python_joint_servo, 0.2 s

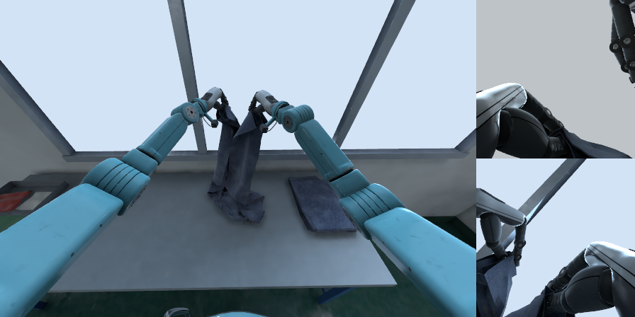R joints 58 12 -34 71 32 -31 10, 706 -57 585, 64 37 -67, 62 25 74, 0, tips 14 40 126, 22 50 126, 6 51 127. L joints 69 5 -37 41 67 -15 -27, 766 57 582, 69 -38 -62, -57 25 -78, 0, tips 17 -40 125, 22 -53 126, 6 -47 126. Torso joints 575. Base. Head 0 40. Camera 99 0 842, 77 0 -64, 0 -100 0
right.servo_j([1.015, 0.205, -0.598, 1.239, 0.566, -0.534, 0.170])
right.gripper.move(0.000)
right.move_thumb(0.014, 0.040, 0.126)
right.move_index(0.022, 0.050, 0.126)
right.move_middle(0.006, 0.051, 0.127)
left.servo_j([1.208, 0.083, -0.654, 0.711, 1.168, -0.253, -0.465])
left.gripper.move(0.000)
left.move_thumb(0.017, -0.040, 0.125)
left.move_index(0.022, -0.053, 0.126)
left.move_middle(0.006, -0.047, 0.126)
torso.move(0.575)
base.move(0.000, 0.000, 0.000)
head.move(0.000, 0.698)

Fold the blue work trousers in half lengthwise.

right.servo_j([1.011, 0.202, -0.587, 1.252, 0.559, -0.543, 0.166])
right.move_thumb(0.018, 0.077, 0.110)
right.move_index(0.018, 0.028, 0.115)
right.move_middle(0.005, 0.038, 0.119)
left.servo_j([1.201, 0.079, -0.622, 0.729, 1.125, -0.267, -0.452])
left.move_thumb(0.019, -0.071, 0.110)
left.move_index(0.018, -0.030, 0.115)
left.move_middle(0.005, -0.037, 0.119)
torso.move(0.549)
